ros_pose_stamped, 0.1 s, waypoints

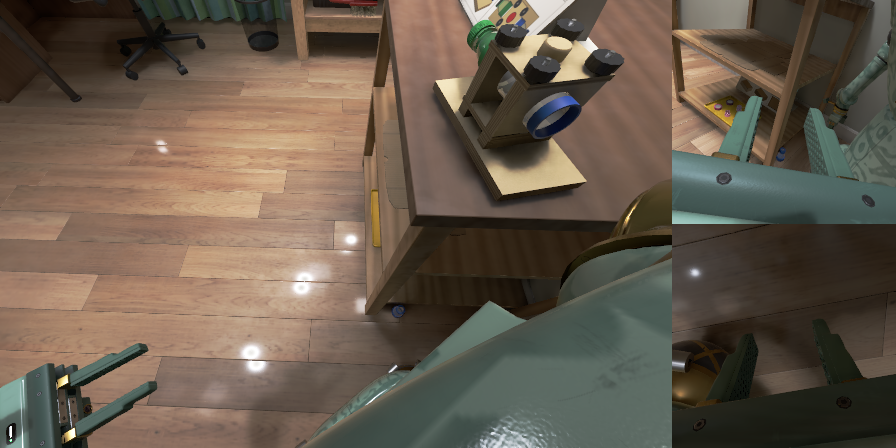R 76 -385 188, 1 0 -100, -58 -82 0, 50. L 434 176 632, -5 -99 -11, -100 5 0, 40. Base. Head -35 62. Camera 302 -37 1003, 38 -27 -88, -57 -82 0
right_pose: {position: {x: 0.0756, y: -0.3851, z: 0.1878}, orientation: {x: 0.953, y: -0.302, z: 0.003, w: 0.001}}
right_gripper: {position: 0.0500}
left_pose: {position: {x: 0.4342, y: 0.1757, z: 0.6319}, orientation: {x: 0.514, y: -0.538, z: 0.459, w: 0.485}}
left_gripper: {position: 0.0395}
base: {forward: 0.0000, left: 0.0000, turn_left: 0.000}
head: {pan: -0.611, tilt: 1.083}

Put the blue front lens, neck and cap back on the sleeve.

right_pose: {position: {x: 0.0927, y: -0.3848, z: 0.1834}, orientation: {x: 0.953, y: -0.302, z: 0.003, w: 0.003}}
left_pose: {position: {x: 0.4343, y: 0.1758, z: 0.6311}, orientation: {x: 0.514, y: -0.535, z: 0.460, w: 0.488}}
base: {forward: 0.0003, left: 0.0002, turn_left: 0.000}
head: {pan: -0.609, tilt: 1.082}
